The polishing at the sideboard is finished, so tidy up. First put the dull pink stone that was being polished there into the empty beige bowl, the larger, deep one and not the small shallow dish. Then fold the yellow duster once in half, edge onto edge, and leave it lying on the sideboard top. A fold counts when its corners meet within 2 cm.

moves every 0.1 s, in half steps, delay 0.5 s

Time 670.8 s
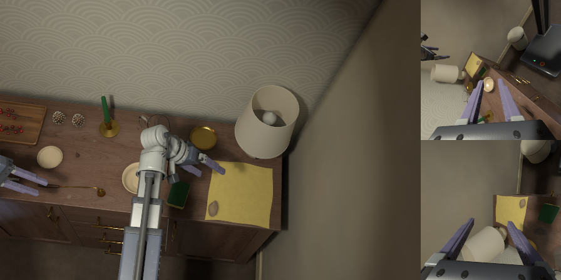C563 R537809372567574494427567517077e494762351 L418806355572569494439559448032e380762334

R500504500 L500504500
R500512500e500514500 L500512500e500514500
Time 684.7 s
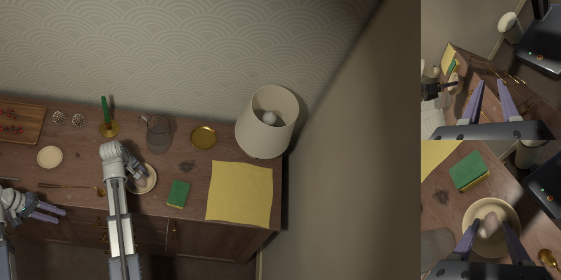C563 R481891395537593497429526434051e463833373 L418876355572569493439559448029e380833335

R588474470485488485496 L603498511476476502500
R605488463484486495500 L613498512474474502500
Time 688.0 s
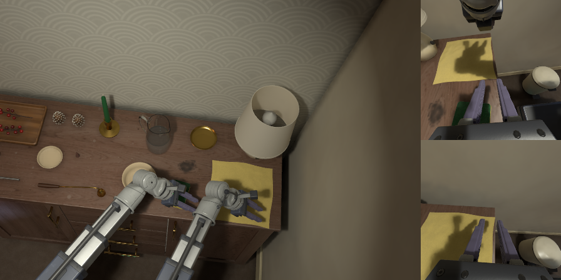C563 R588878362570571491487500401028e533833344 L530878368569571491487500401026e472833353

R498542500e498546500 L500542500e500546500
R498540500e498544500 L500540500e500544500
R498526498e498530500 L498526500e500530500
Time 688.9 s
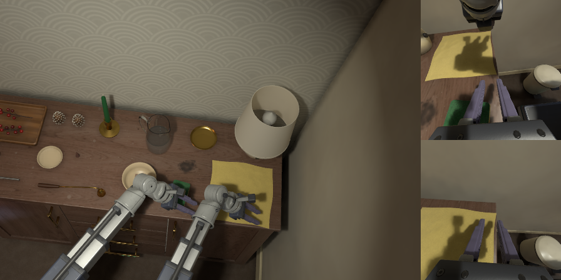C563 R588887362570571491487500401028e533842344 L530887368570571491487500401026e472842353

R542536497502498526500 L563534492502498524500
R536538497504498528500 L561538494504500528500
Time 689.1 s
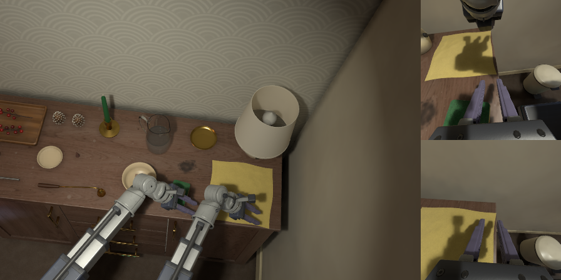C563 R588887362570571491487500401028e533842344 L530887368570571491487500401026e472842353

R526532496504500528500 L544534495504500528500
R516526497504500524500 L528528496504500524500
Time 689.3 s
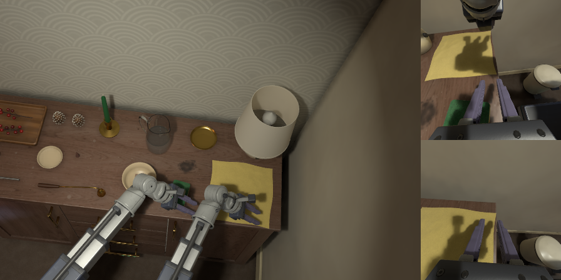C563 R588887362569572491487500401028e533842344 L531887368569572491487500401026e472842353

R508518499503500518500 L512520497503500520500
R504510498501500512500 L506512498501500512500
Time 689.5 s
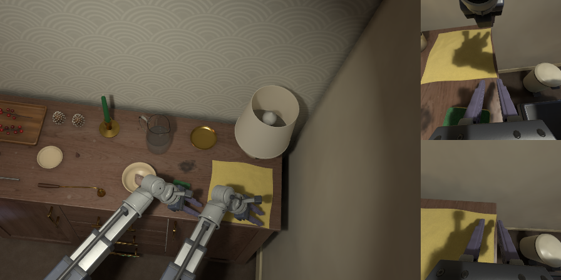C563 R592890361564576492487500401028e538842344 L536890368564576492488500401026e478842353

L500504498502500506500
L498500500
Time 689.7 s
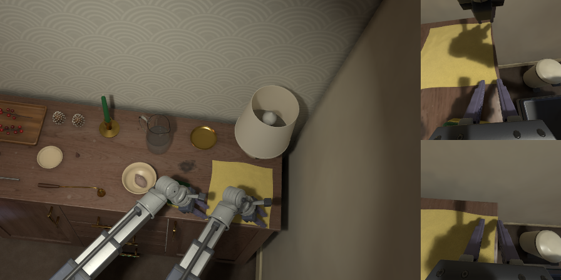C563 R596894361556583493488500401028e546842344 L543894367556582493488500401026e488842353

R498498500500500500497
R498498500500500500496
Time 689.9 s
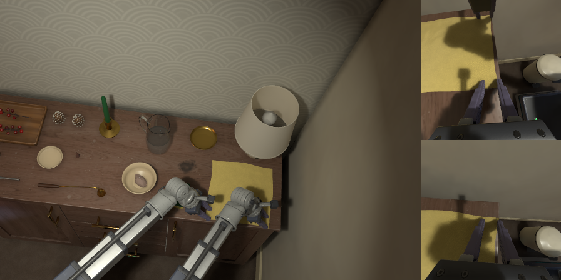C563 R597896361550586494488500401028e551842344 L545896367551586494488500401026e495842353

R498498500500500500509
hold
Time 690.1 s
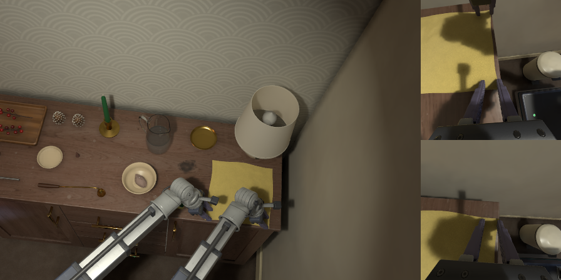C563 R598898361546589494488500401028e554842344 L546898367546589494488500401026e499842353

hold
hold
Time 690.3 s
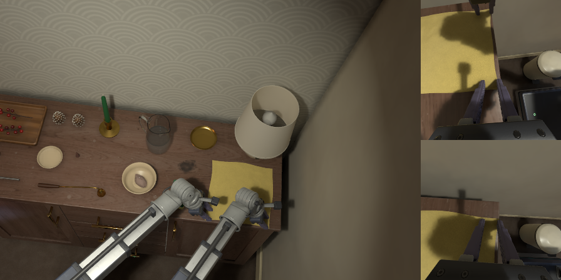C563 R598898361545589494488500401028e555842344 L546898367545589495488500401026e499842352

R500500500502500502500 L498500500500500502500
R500502500502500504500 L498502500500500504500
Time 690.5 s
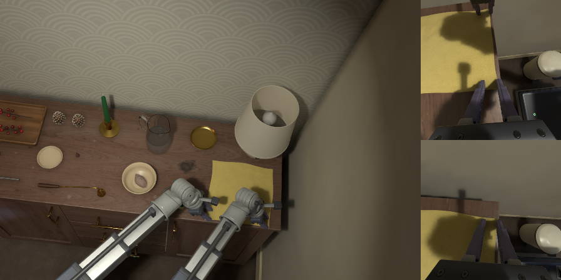C563 R598898361545589494488500401024e555842344 L546898367545589495488500401026e499842352

hold
hold
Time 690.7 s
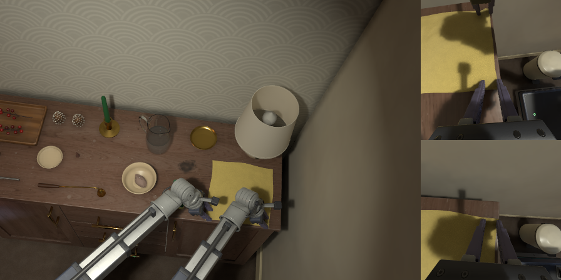C563 R597898361545589494488500401024e555842344 L546898367545589495488500401026e499842352

R500500500500500500490 L498502500500500502490
R500500500500500500490 L498500500500500500490
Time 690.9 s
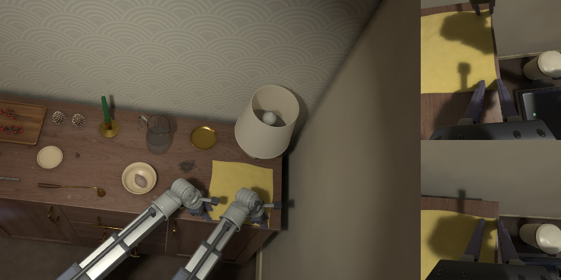C563 R597898361545589494488500401027e555842344 L546898367545589495488500401026e499842352

R500500500500500500490 L498500500498500500490
L498500500498500500490
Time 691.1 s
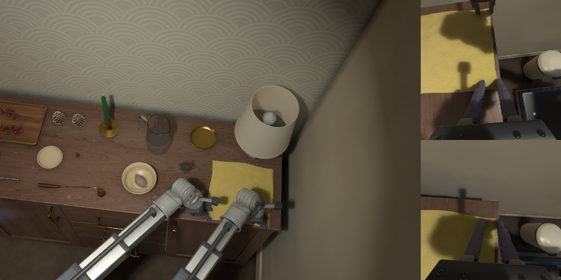C563 R598898361544590495488500401027e555842344 L546898367544590495488500401026e500842352

R500500502500500500490 L500500502500500502492
R500500502500500500491 L500500502500500500492
R500500502500500500492 L500500502500500500492
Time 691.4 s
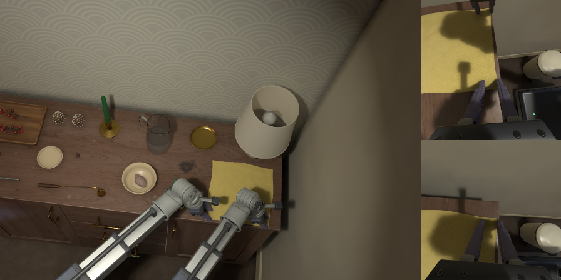C563 R597898361544590495488500401027e555842344 L546898367544590495488501401026e500842352

L500500502500500500495
hold
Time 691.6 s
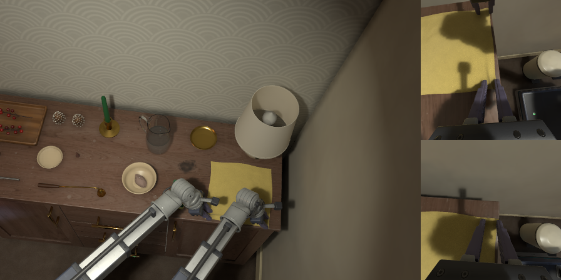C563 R597898361544589495488500401020e555842344 L545898367545589495488500401017e500842352

R500498502500500500495
R500498502500500498500 L500498500
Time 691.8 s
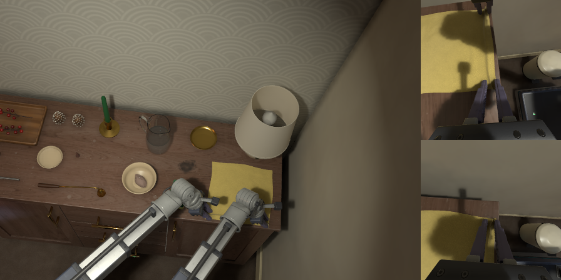C563 R597898361544589495488500401011e555842344 L545898367545589495488500401014e500842352

R500496502 L500496500498500498500
R500494500498500494500 L500494502498500494500
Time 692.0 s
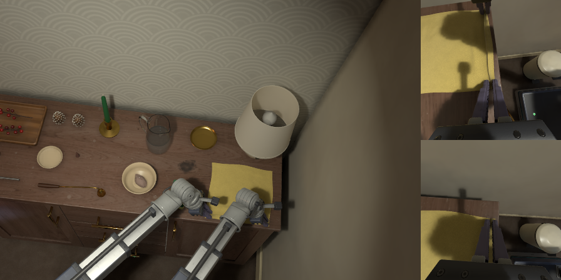C563 R597898361545589495488500401005e555842344 L545898367545589495488500401008e500842352

R500490500499500492500 L500490502499500492500
hold
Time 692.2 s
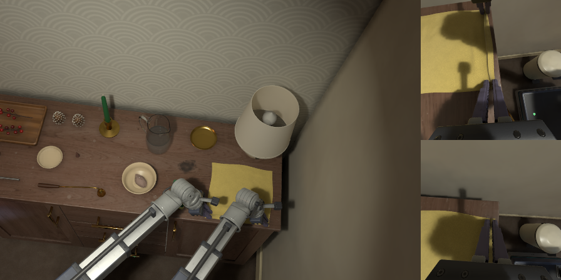C563 R597898361545589495488500401003e555842344 L545898367545589495488501401008e500842352

hold
R498496500
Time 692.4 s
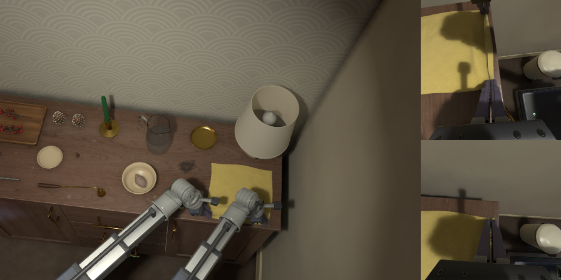C563 R597898361545589495488500401002e555842344 L545898367545589495488500401003e500842352

hold
hold
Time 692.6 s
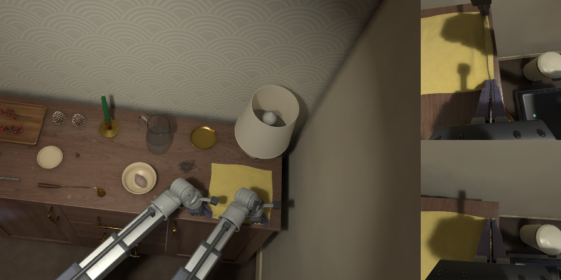C563 R598898361546588494488500401002e554842344 L546898367546588495488500401002e499842352

R497490490505498492500 L497490488504498494500
R495480480509496487500 L495482480509496487500
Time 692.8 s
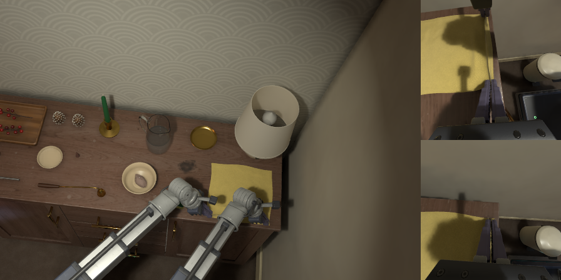C563 R598897361548587494488500401002e553842344 L546897367548587494488500401002e498842353

R494472475517494479500 L494472475517496479500
R495468484524494478500 L495468484524494478500
R498468496528492478500 L496468494528492478500
R499468508529490482500 L499468508529490482500
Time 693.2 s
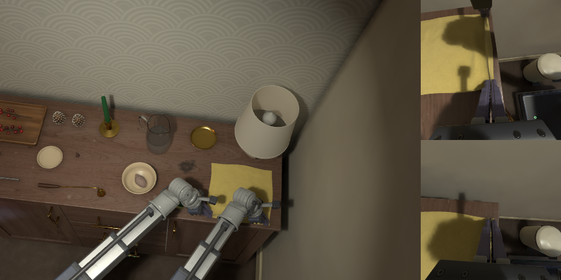C563 R598897361549587494488500401002e553842344 L546897367548587494488500401002e498842353

R503468518531490486500 L501468518531490486500
R502468526535488490500 L502468526533488490500
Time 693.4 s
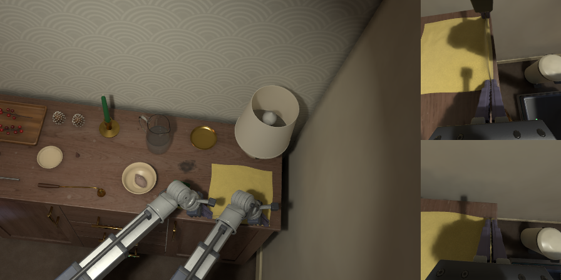C563 R598896360551586496489502401002e550842340 L546896366551586496489502401002e495842349

R504470534534488494500 L504470534534488494500
R503472538534486498500 L503474538534486500500
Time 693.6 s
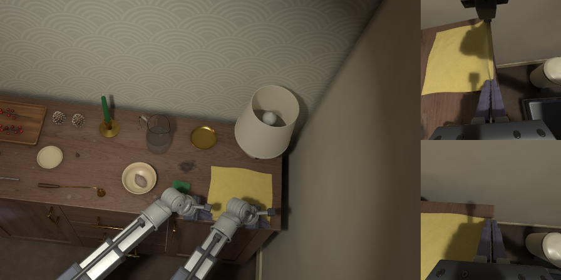C563 R597893357558581505492512401002e546842333 L545893363558581505492512401002e491842342

R505476542534486504500 L503476540534486504500
R505478542532486508500 L505478542532486508500
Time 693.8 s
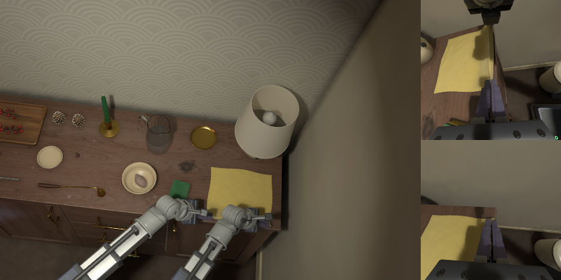C563 R597890358563576515496522403002e543842328 L545890364563576515496522403002e487842337

R505484546529486514500 L505484546529486512500
R504490552527484518500 L506490551527484518500
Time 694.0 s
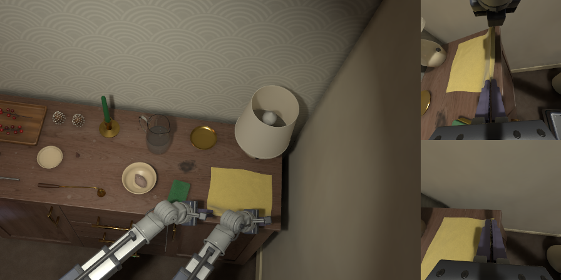C563 R597887360565572526501533406002e542842324 L545887366565571526501533406002e486842333

R506498559520484523500 L506500559520484523500
R506508563514486527500 L508510563512486529500
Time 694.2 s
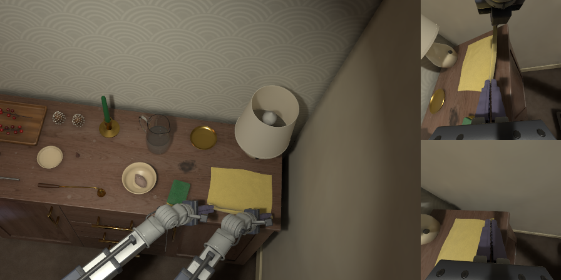C563 R598884364564567537505544410002e543842321 L546884370564568537505544411002e487842330

R505522569504488532500 L505524567504488532500
R507532569494490532500 L505530569496488532500
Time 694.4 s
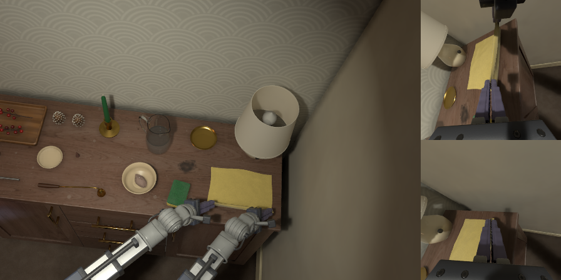C563 R598883367561565545507552415002e545842319 L546883373561565545507552415002e489842328

R508536565488492527500 L506534565488492527500
R504534556484494523500 L506534557484494523500
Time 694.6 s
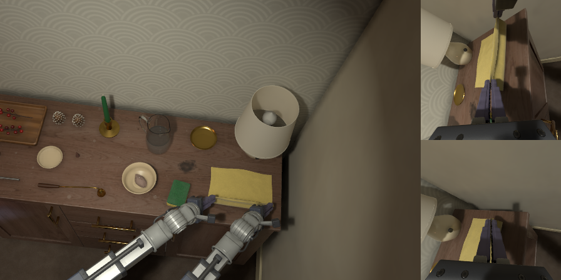C563 R599882373553563556509562422002e549842319 L547882379553563556509562422002e494842328

R501526544485496517500 L503528544485496517500
R502520532487498511500 L502520532487498511500
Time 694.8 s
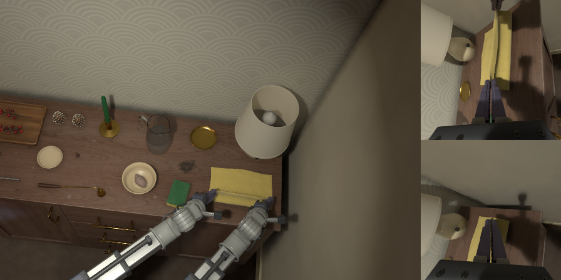C563 R600883380544565562506567426002e555842322 L548883385544565562506567426002e500842331

R499510518 L499510518
R499502508498500502500 L500502506498500502500
